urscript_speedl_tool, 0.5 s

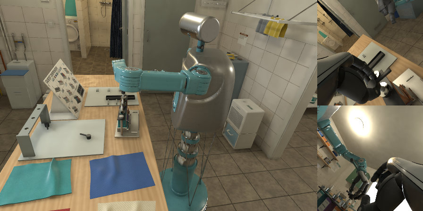R -21 536 1282, -51 37 -78, -21 -93 -31, 22, tips 17 21 106, 17 73 108, 6 44 74. L -176 546 1115, 0 100 0, 8 0 -100, 17, tips 15 -31 124, 24 -62 125, 6 -64 125. Base. Camera 740, 4 49 87, 100 -8 0

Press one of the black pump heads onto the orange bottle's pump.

speedl(in_tool([0.000, 0.000, 0.000, 0.00, 0.00, 0.00]), a=5) # right
rq_move(196) # right
set_thumb([0.000, 0.000, 0.000]) # right
set_index([0.000, 0.000, 0.000]) # right
set_middle([0.000, 0.000, 0.000]) # right
speedl(in_tool([0.002, 0.002, 0.008, 0.00, 0.00, 0.00]), a=5) # left
rq_move(250) # left
set_thumb([0.000, -0.004, 0.000]) # left
set_index([-0.001, 0.002, 0.000]) # left
set_middle([0.000, 0.002, 0.000]) # left
set_base([0.000, 0.000, 0.000])
